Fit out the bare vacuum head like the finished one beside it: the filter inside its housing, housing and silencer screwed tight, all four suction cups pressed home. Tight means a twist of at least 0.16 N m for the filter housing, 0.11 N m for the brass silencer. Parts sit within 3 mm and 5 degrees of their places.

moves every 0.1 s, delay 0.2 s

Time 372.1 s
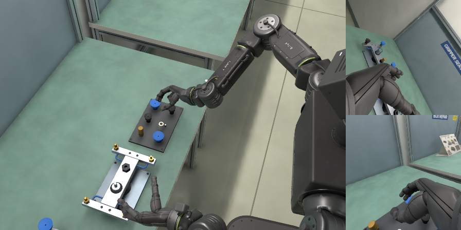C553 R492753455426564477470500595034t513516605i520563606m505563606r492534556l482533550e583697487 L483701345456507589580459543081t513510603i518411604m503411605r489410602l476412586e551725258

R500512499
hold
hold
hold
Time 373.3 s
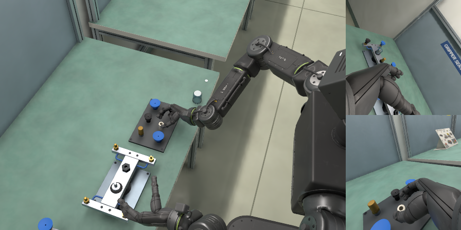C553 R493769447423560478473500596034t513516605i520563606m505563606r492534556l482533550e582714482 L483701345456507589580459543081t513510603i518411604m503411605r489410602l476412586e550726258

hold
hold
hold
Rt500504500i500495500m500496500
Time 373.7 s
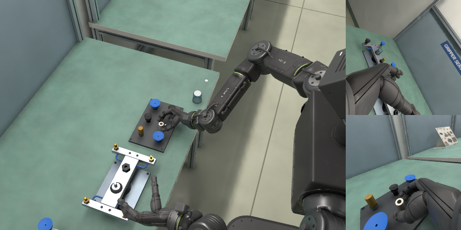C553 R494771447423560478473500596034t513516605i520563606m505563606r492534556l482533550e583716481 L483701345456507589581459543081t513510603i518411604m503411605r489410602l476412586e551725258

Rt500506500i500493500m500494500
Rt500506500i500493500m500494500
Rt500505500i500493500m500494500
Rt500505500i500493500m500494500
Rt500505499i500492499m500494499
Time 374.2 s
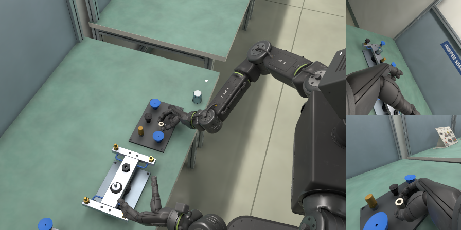C553 R494771447423560478473500596022t513522605i520556606m505557606r492534556l482533550e583716481 L483701345456507589581459543081t513510603i518411604m503411605r489410602l476412586e551725258

Rt500501499m500494499
Rt500504499i500497499m500498499
Rt501510498i499496499m500498499r500500498l501500499
Rt501512498l501500498
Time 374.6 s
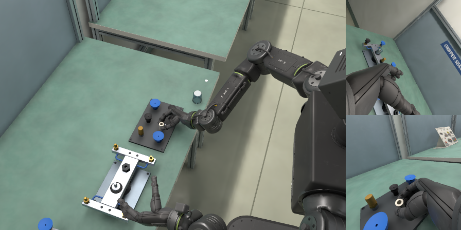C553 R494771447423560478473500596015t513523605i520549606m505551605r492534556l482533550e583716481 L483701345456507589581459543081t513510603i518411604m503411605r489410602l476412586e551725258

R501497499m500497499r500500497
R500486498t500508498i499494498m500496498l500500498e504501501
R498472495500499500500r500500498l500500498e507502502
R492461484501495499500t501508498r500500498e504505499
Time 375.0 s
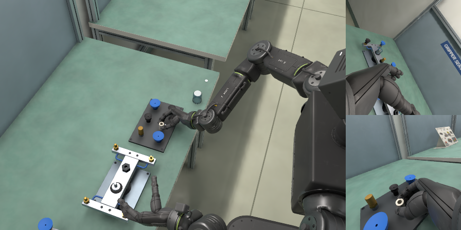C553 R494771447423560478473500596013t513526605i520551606m505552606r492534553l482533548e583716481 L483701345456507589581459543081t513510603i518411604m503411605r489410602l476412586e551725258

R485456471501491498500i499495498r500500498l500501498e495506495
R477458458501487497500e481504490
R473462450501485497500r500501498l500501498e470500487
R470468444501483497500e462498483
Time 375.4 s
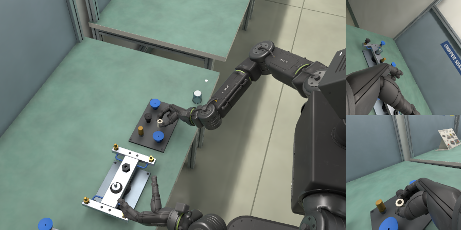C553 R491760441425562474468500595013t513525605i520549606m506552605r492533551l482534545e583717480 L483701345456507589581459543081t513510603i518411604m503411605r489410602l476412586e551725258

R469472442502482497500e459496480
R468475440502482496500e457495477
R468478440502481496500r500501499e457493474
R468481439502481496500e457492470
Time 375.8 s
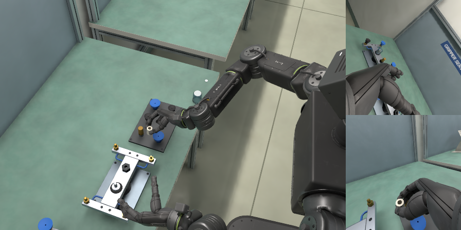C553 R481750423434565463451500587013t513525605i520549606m506551605r492534549l482534544e570717474 L483701345456507589580459543081t513510603i518411604m503411605r489410602l476412586e550726258

R468483439503481497500e458492467
R467486438503481497500e458490464
R467489438503481497500e460489462
R468493439503482497500e463490459
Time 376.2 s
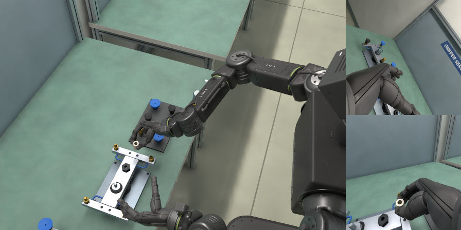C553 R472744404445569452435500576013t513525605i520549606m506551605r492535549l482534544e557714464 L483701345456507589580459543081t513510603i518411604m503411605r489410602l476412586e551725258

R471498444503483498500e467492458
R478508456502487498500e477498465
R486515471502491499500t502509497e486502475
R493514485
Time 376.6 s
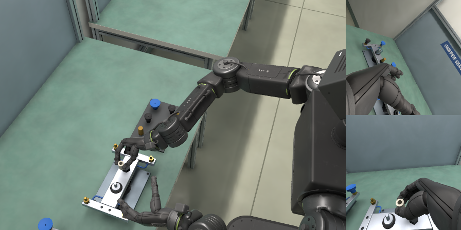C553 R462743384458572445421500561013t513525605i520549606m506551605r492535548l482534544e546711451 L483701345456507589580459543081t513510603i518411604m503411605r489410602l476412586e551725258

R498509495
hold
hold
hold
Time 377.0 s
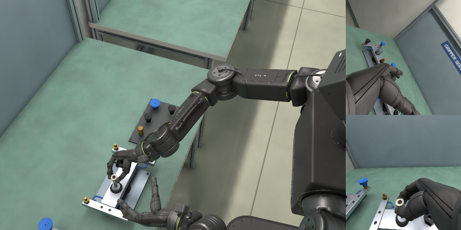C553 R459747378462573444418500557013t513525604i520550606m505551605r492535548l482534544e545712448 L483701345456507589580459543081t513510603i518411604m503411605r489410602l476412586e551726258

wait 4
R501499502
hold
hold
hold
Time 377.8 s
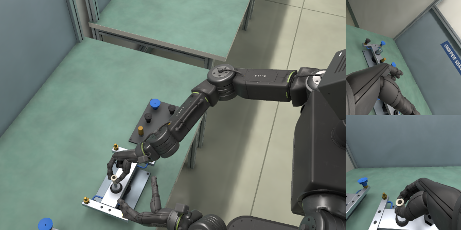C553 R459747379462573444418500557013t513525604i520550606m505551605r492535548l482534544e545712448 L483701345456506589581459543081t513510603i518411604m503411605r489410602l476412586e551726258

R501504501495500502500
R501509501491500504500
R501512502491500504500
R501513502
R501512501
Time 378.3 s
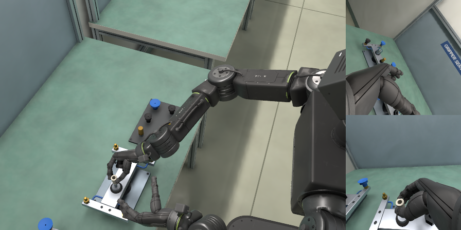C553 R459748379460570440418502557013t513525604i520550606m506551605r492535548l482534544e547716448 L483701345456506589581459543081t513510603i518411604m503411605r489410602l476412586e551726258

R501512500
R501512500
R502512501
R502508501
